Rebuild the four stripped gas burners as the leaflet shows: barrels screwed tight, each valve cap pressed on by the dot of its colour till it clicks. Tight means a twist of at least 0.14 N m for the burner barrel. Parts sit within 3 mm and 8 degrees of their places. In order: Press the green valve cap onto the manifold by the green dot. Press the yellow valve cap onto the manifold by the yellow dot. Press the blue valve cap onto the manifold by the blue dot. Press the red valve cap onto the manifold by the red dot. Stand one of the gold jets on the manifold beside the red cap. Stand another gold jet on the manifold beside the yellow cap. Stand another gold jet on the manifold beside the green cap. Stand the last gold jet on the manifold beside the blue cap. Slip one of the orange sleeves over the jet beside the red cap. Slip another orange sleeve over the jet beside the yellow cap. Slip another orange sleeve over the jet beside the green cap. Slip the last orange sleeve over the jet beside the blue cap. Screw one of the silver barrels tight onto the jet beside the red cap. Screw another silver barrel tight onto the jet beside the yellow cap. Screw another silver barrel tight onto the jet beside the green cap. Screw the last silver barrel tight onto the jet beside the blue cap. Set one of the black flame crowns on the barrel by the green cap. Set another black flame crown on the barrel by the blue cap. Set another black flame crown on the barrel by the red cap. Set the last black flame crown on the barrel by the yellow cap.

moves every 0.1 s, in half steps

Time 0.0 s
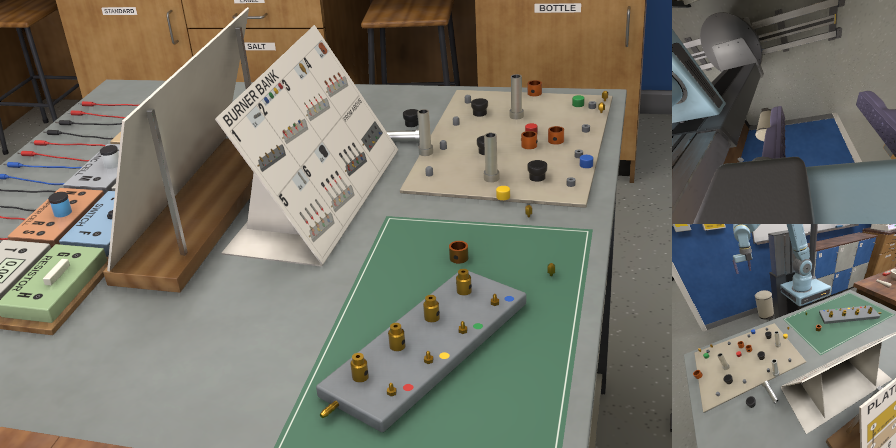C531 R653655578500600500529500596072e633572506

hold
B500497500
B500489500
B500477500
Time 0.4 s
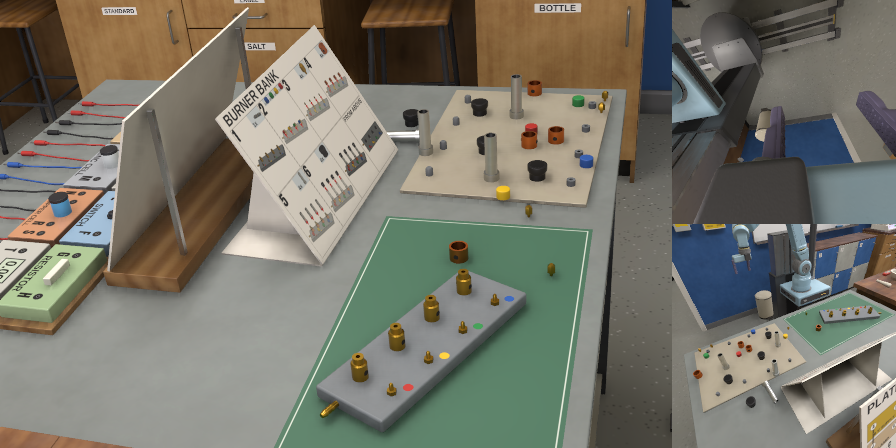C531 R654655580500600500529500596072e633572507

B500466500
B500456500
B500449500
B500443500
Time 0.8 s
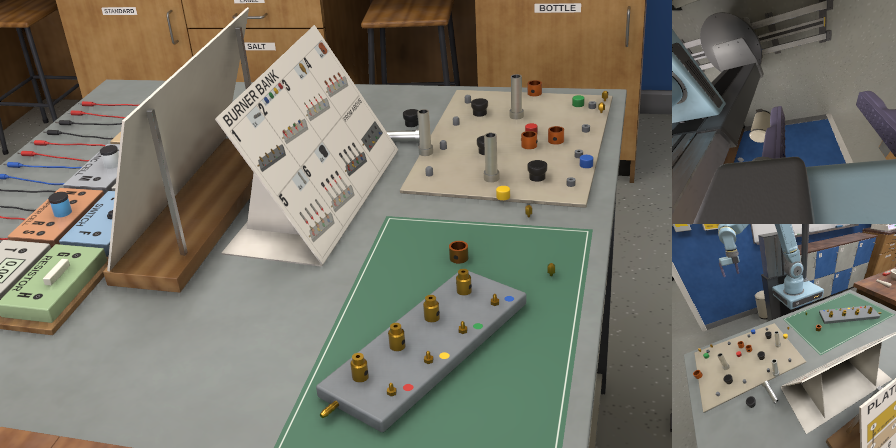C531 R659655597500600500529500596072e639572525

B500439500
B500436500
B500437500
B500441501
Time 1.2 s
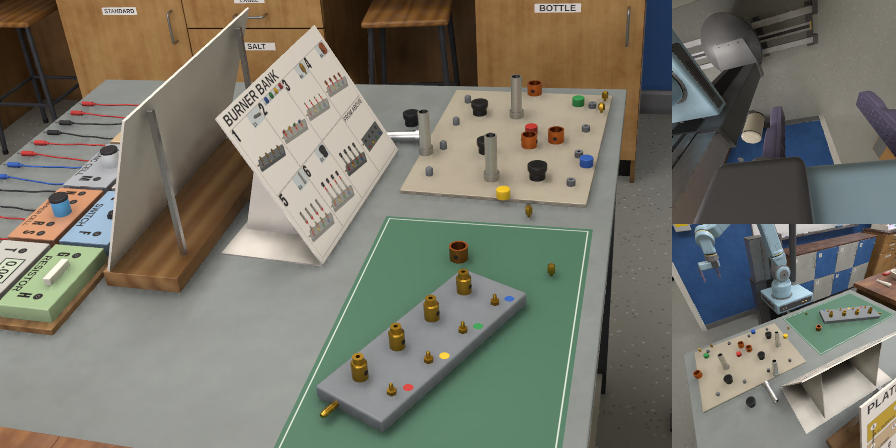C531 R668655627500600500529500596072e647572551

B500445501
B500451500
B500459500
B500469500
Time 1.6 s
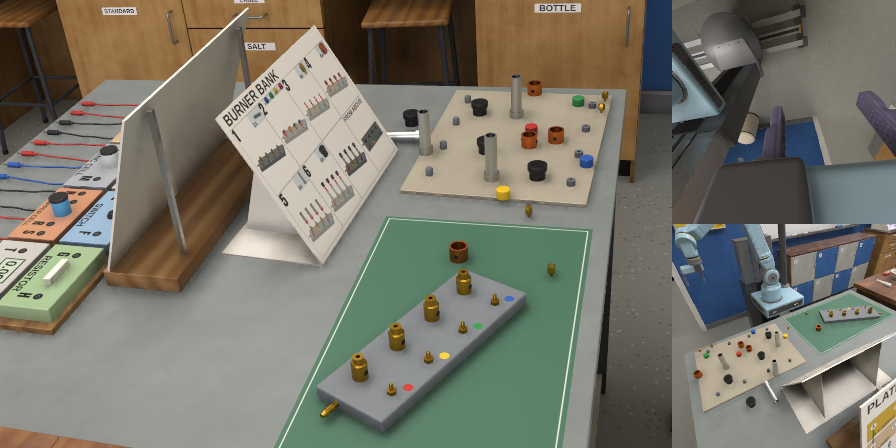C531 R674655646500600500529500596072e653572572

B500480500
B500491500
hold
hold
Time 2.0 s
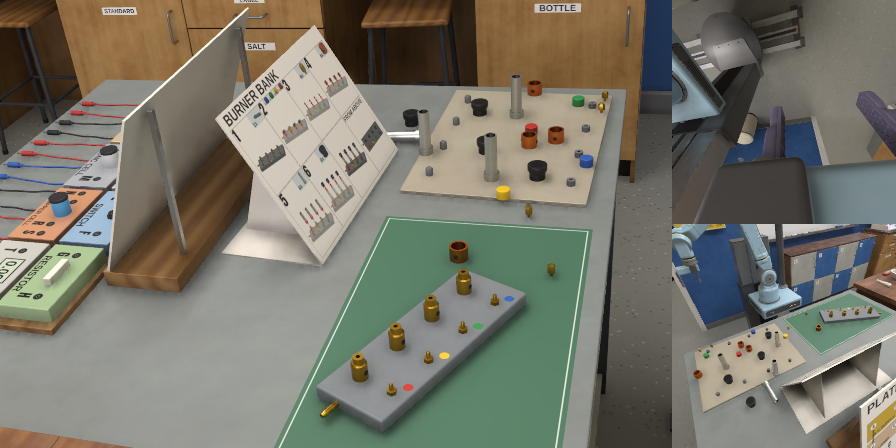C531 R675655649500600500529500596072e655572577

hold
hold
R486506510500502500468
R470512521500504500500
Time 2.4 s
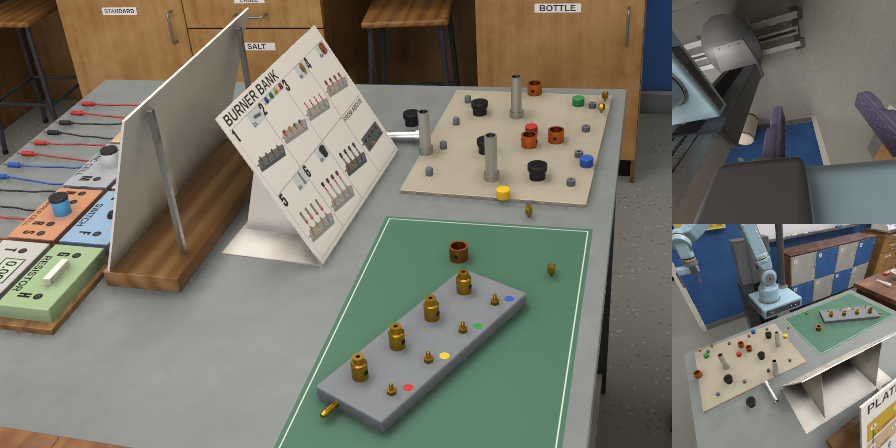C531 R673656651500600500530500595067e655572578

R456516530500508500500
R447520536500510500500
R435524542500510500500
R427526546500512500500
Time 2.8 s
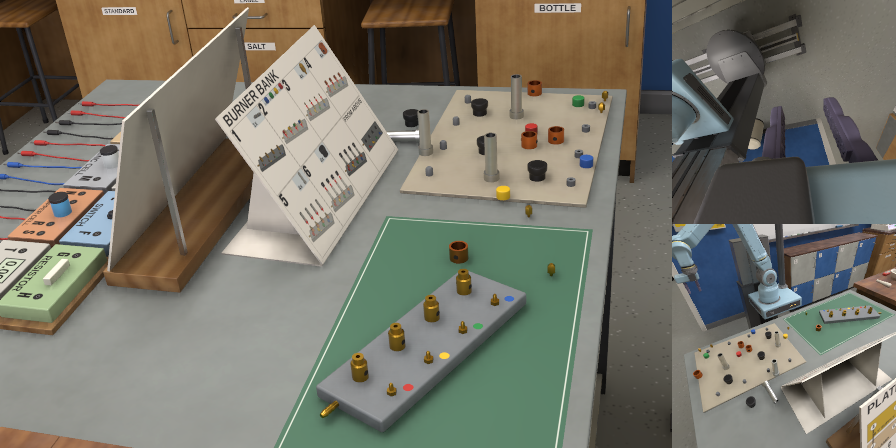C531 R661660659500600500537500593040e653574585

R423526548500512500500
R421528549500512500500
R417528551500514500500
R415528553502514501500
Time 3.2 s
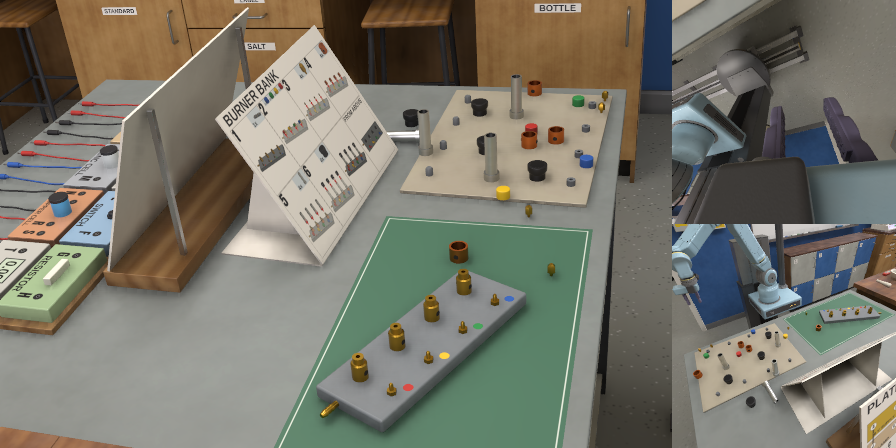C531 R643666670500600500547500588040e648578596

R416530555502514501500
R419530555500514500500
R421528552500512500500
R418528549500512500500
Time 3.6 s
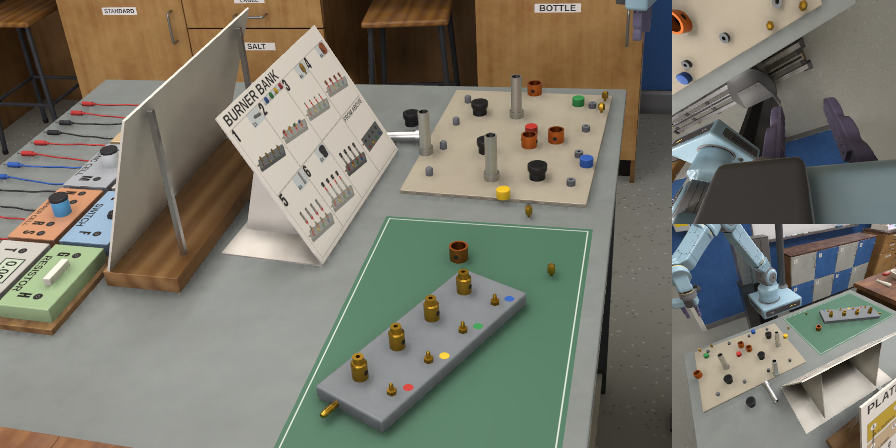C531 R625673682500600500555500583040e641586608

R418530549500514500500
R421534552502516501500
R421538552502518501500e460552552
R427542546500516500500
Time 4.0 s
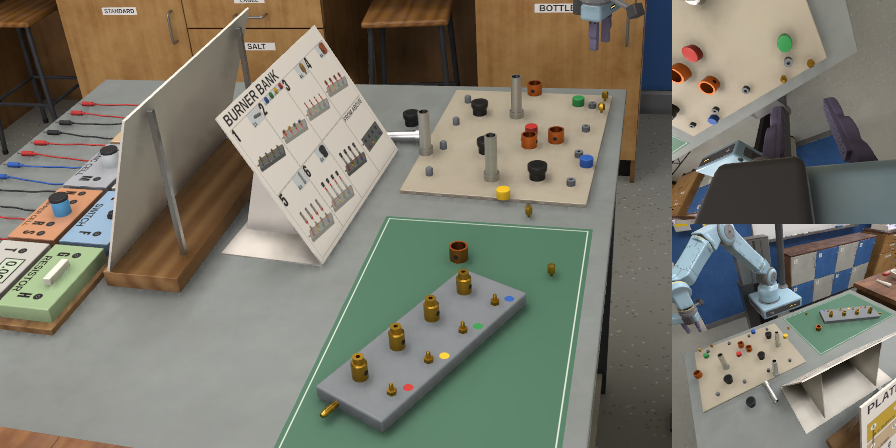C531 R607680693500600500565500576040e631596620

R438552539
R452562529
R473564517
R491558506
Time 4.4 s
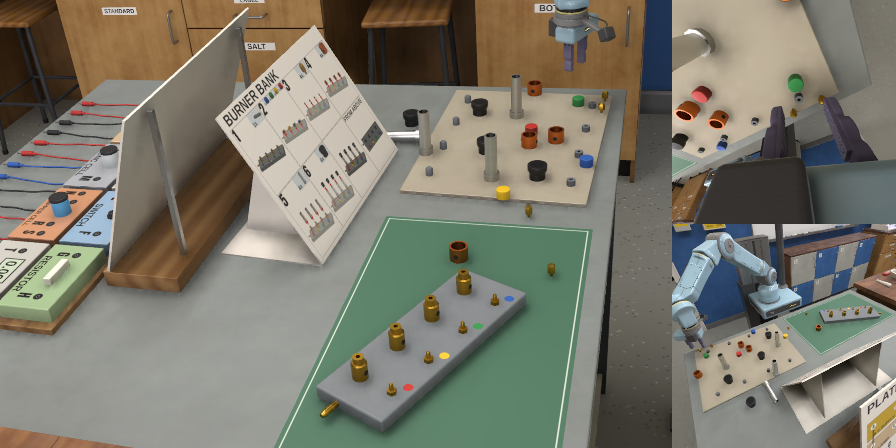C531 R599692698500600499567500575040e624607629

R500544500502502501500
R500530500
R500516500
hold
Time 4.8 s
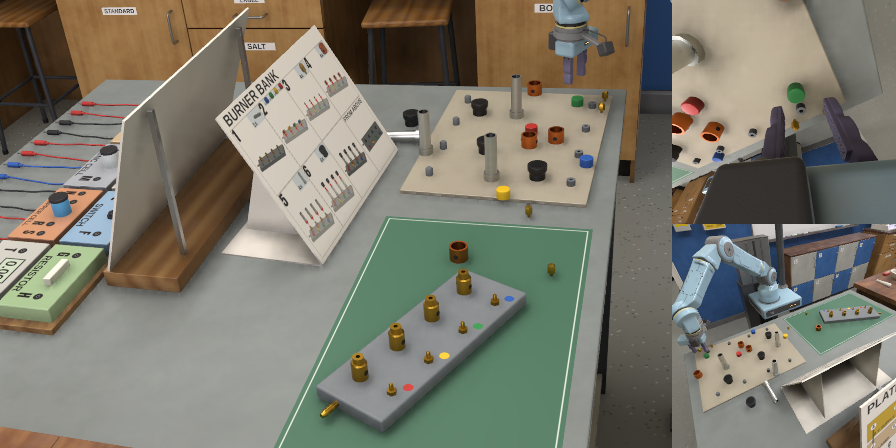C531 R599699699500600500567500574040e624610631

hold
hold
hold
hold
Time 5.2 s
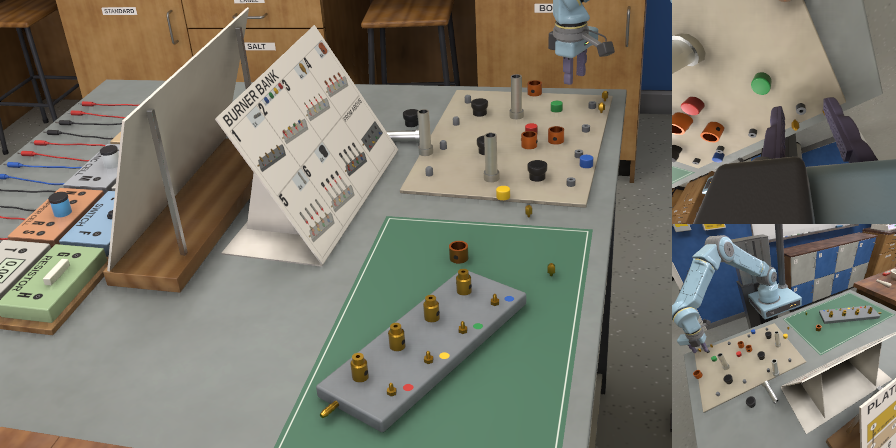C531 R599699698500600500567500574040e624610631

hold
hold
R497500498500494500500
R494502495500486500500
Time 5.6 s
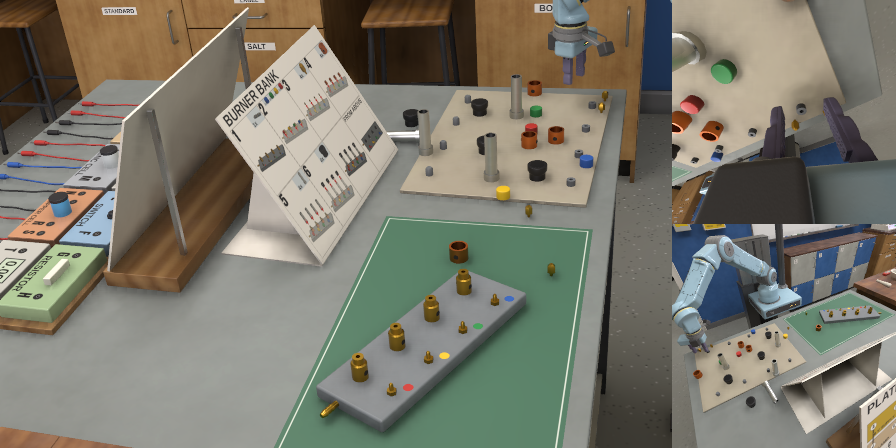C531 R598699698500600500565500576040e624610631

R489502495500482500500
R487504493500478500500
R483504490500472500500
R481504489500468500500
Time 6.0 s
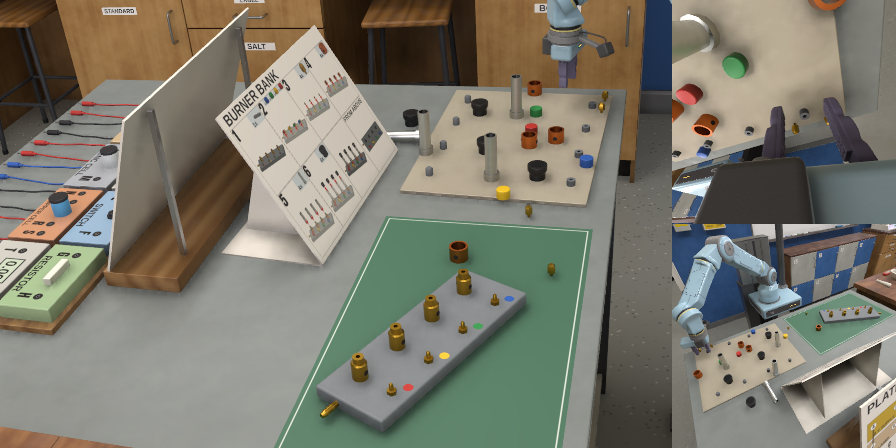C531 R595700697500600500552500585040e623610631

R478502489500466500500
R479502488500466500500
R481504489500464500500
R483506490500464500500
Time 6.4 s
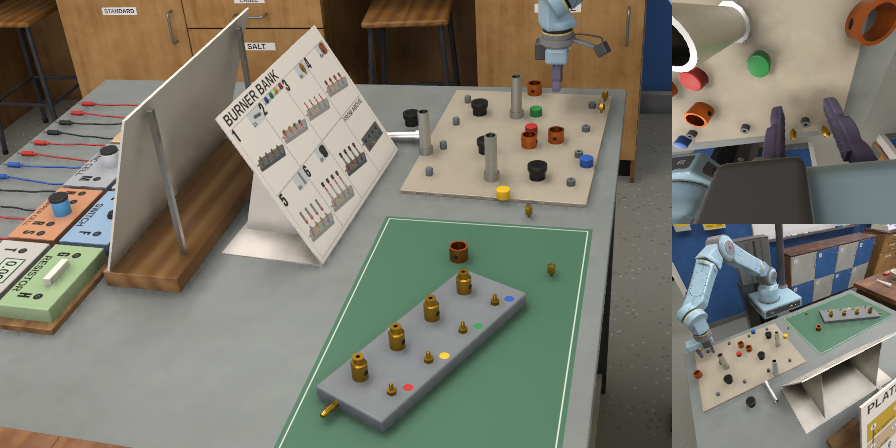C531 R590701694500600500524500597040e623610630

R484506491500468500500
R486506492500472500500
R486510492500480500500
R486516492500486500500
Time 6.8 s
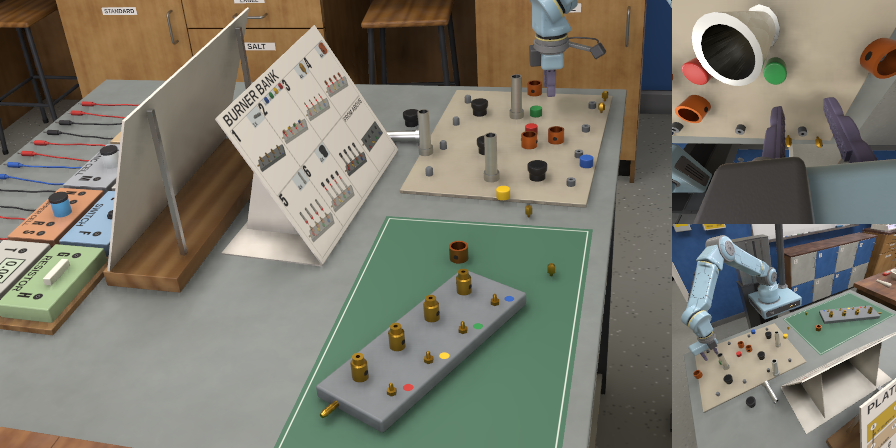C531 R587703692500600500506500600040e622611631

R489522495
R494524498
R498516499
hold
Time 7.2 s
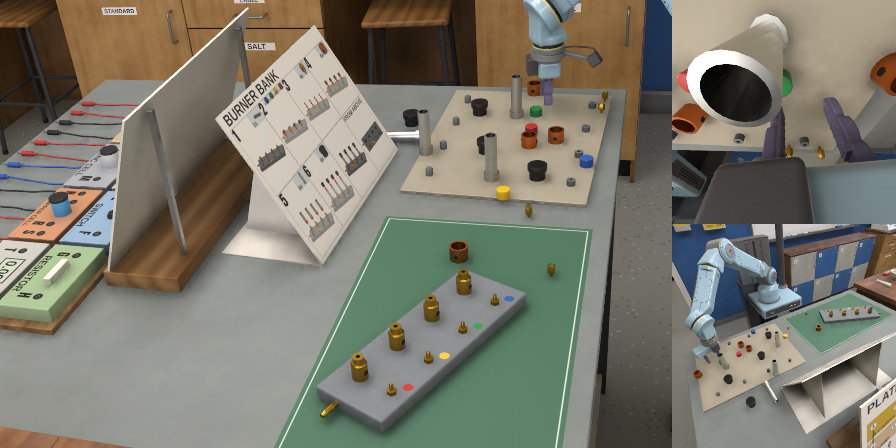C531 R586707692500600500504500600040e621612632

hold
hold
R496500499501500506500
R491500499500500510500
R490500497501500516500
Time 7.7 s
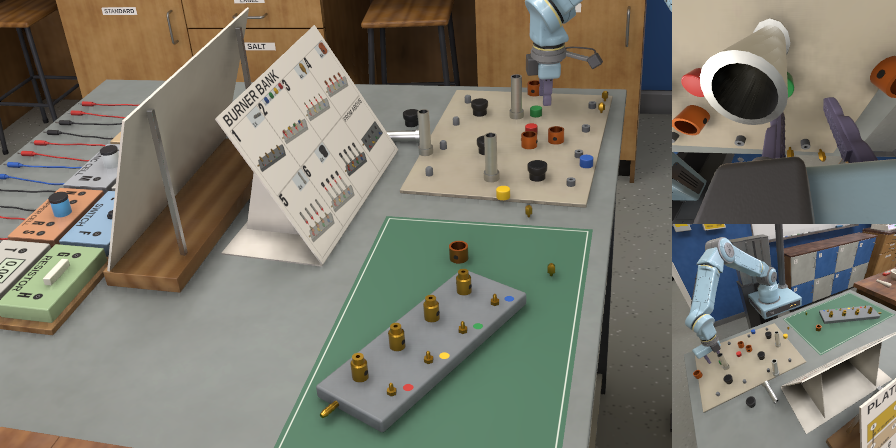C531 R585706691496600500504500600040e623612632

R486500495502500518500
R485500494500500520500
R482502494499500522500
R484502496500500520500
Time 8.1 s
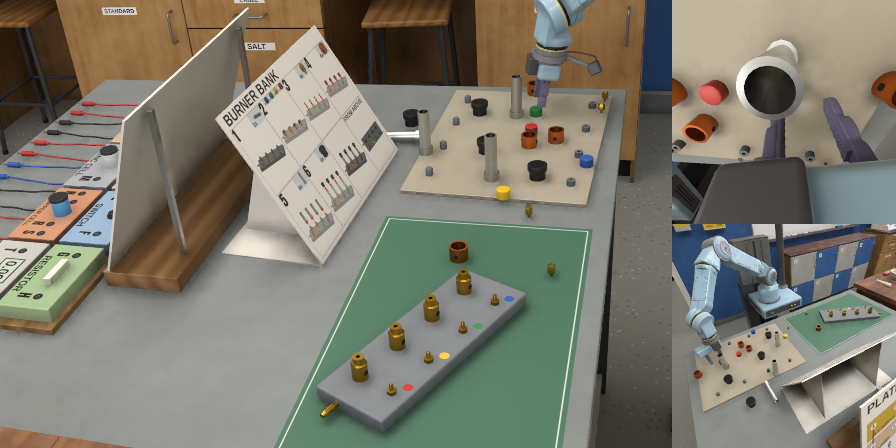C531 R582707690481598501504500600040e629612633

R486502495500500517500
R490502497501500513500
R494500498500500510500
R496500499
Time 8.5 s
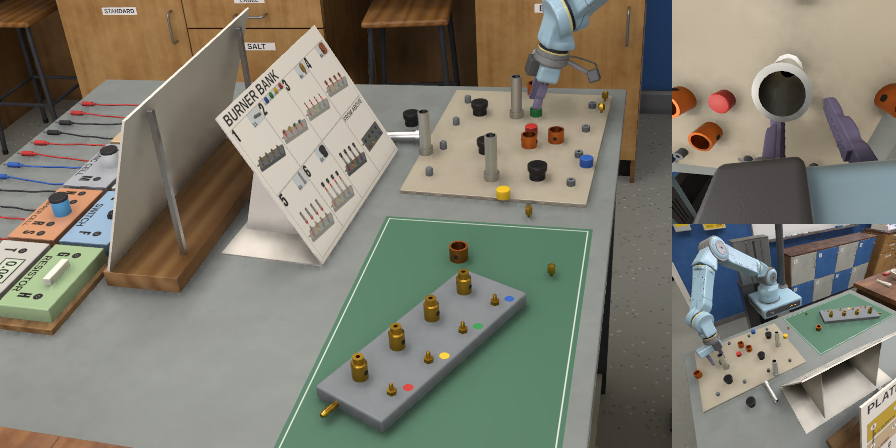C531 R580707690472596501503500600040e633612634

hold
hold
hold
R501508498
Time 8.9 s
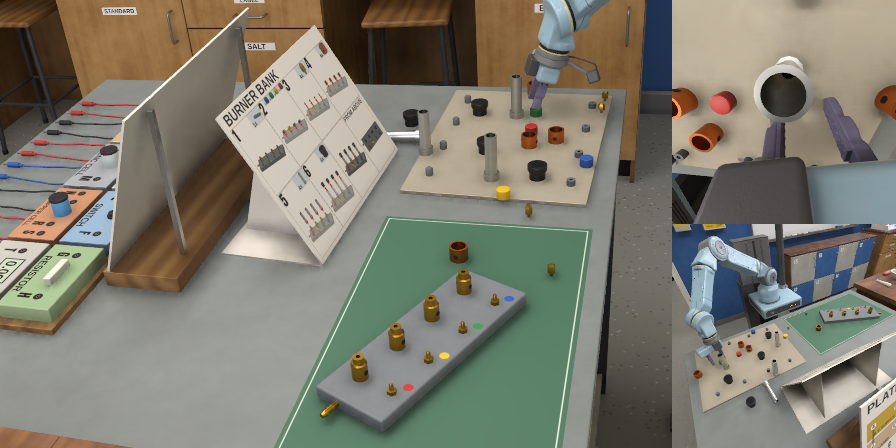C531 R579707689471596501503500600040e633612634

R501516498
R500518500
R500520500
R500524500
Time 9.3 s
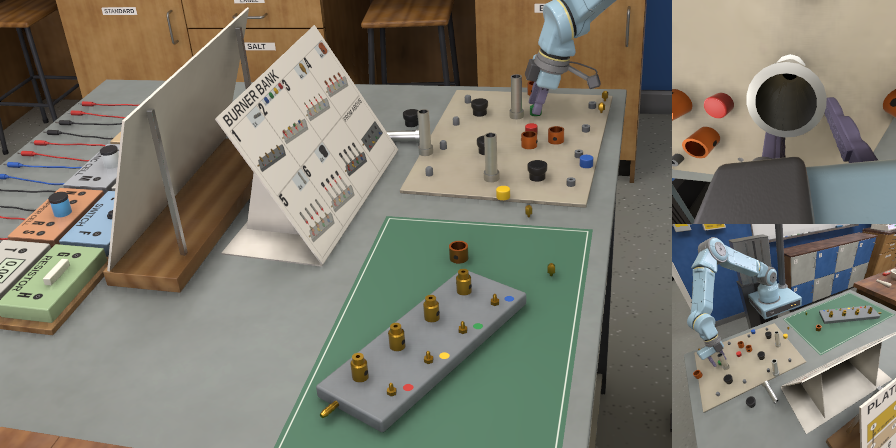C531 R579711689471596501503500600040e633613635

R500518500
hold
R500502500
R500500500500500500476
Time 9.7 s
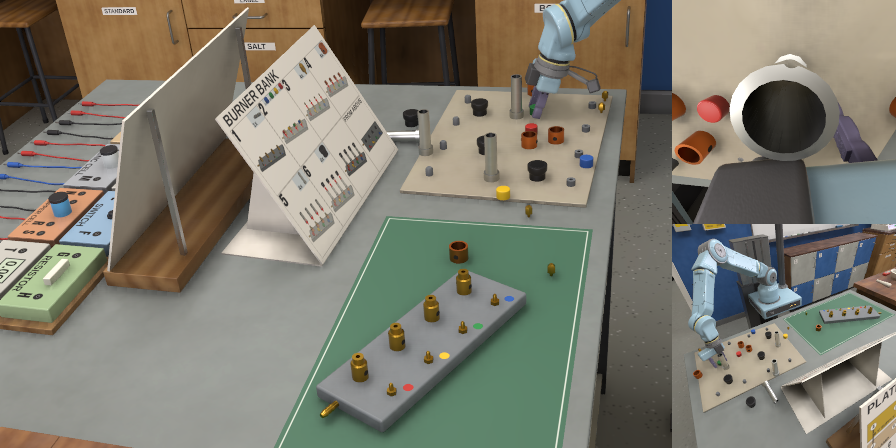C531 R579712689471596501503500600040e633615636

hold
hold
hold
hold
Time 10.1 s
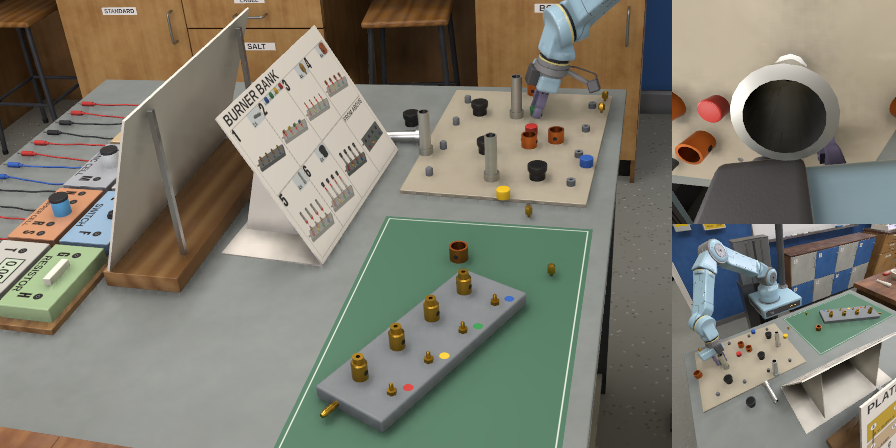C531 R579712689471596501503500600024e633615636

hold
hold
R500500500500500500490
hold
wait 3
